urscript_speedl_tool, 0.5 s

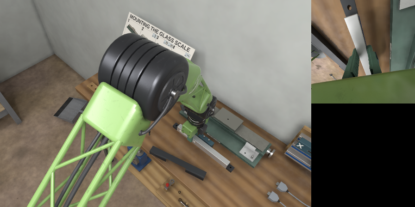R 155 924 548, 0 100 1, 70 0 72, 23. Base. Camera 1851, 0 78 62, 100 0 0

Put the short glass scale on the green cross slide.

speedl(in_tool([0.000, -0.001, -0.022, 0.00, 0.00, 0.00]), a=5)
rq_move(255)
set_base([0.000, 0.000, 0.000])
